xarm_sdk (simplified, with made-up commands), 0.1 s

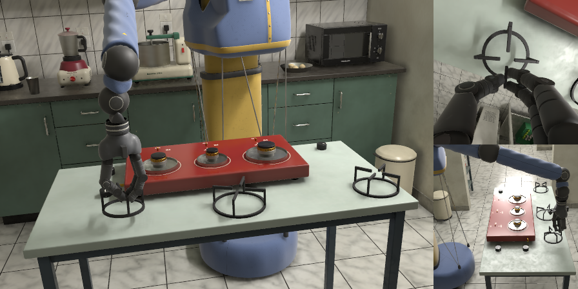R 844 -778 101, 0 0 -100, -7 100 0, 0, tips 0 -12 176, 15 11 178, -15 10 178. Base. Camera 1953 -950 632, -87 35 -34, 39 92 -5
arm.set_servo_cartesian([844.1, -778.4, 100.6, -179.8, -0.1, -175.8])
arm.set_gripper_position(0)
arm.move_thumb(0.0, -12.0, 175.9)
arm.move_index(15.2, 10.6, 178.0)
arm.move_middle(-15.2, 9.9, 177.9)
base.move(0.0, 0.0, 0.0)

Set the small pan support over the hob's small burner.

arm.set_servo_cartesian([844.7, -779.0, 125.4, -179.9, -0.3, -175.7])
arm.move_thumb(0.0, 12.4, 162.9)
arm.move_index(15.2, -9.7, 168.4)
arm.move_middle(-15.2, -10.1, 168.5)
